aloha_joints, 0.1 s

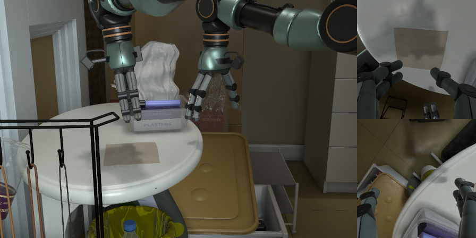R joints 28 -11 73 -10 -101 -87, 560 -155 723, 0 0 -100, 0 100 0, 126, tips 0 -75 146, 12 74 147, -12 74 147. L joints 51 -16 35 -4 -95 159, 602 56 744, -15 -7 -99, 82 -57 -9, 48, tips 0 33 146, 12 -32 146, -12 -32 146. Torso joints 641. Camera -133 576 973, 72 -64 -27, -67 -75 0
[0.898, -0.280, 0.607, -0.071, -1.653, 2.775, 0.38, 0.000, 0.033, 0.146, 0.012, -0.032, 0.146, -0.012, -0.032, 0.146, 0.484, -0.190, 1.282, -0.172, -1.769, -1.516, 1.00, 0.000, -0.075, 0.146, 0.012, 0.074, 0.147, -0.012, 0.074, 0.147, 0.641]

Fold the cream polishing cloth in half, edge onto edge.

[0.875, -0.289, 0.594, -0.117, -1.596, 2.783, 0.38, 0.000, 0.033, 0.146, 0.012, -0.032, 0.147, -0.012, -0.032, 0.147, 0.482, -0.190, 1.282, -0.172, -1.768, -1.516, 1.00, 0.000, -0.075, 0.146, 0.012, 0.074, 0.147, -0.012, 0.074, 0.147, 0.641]
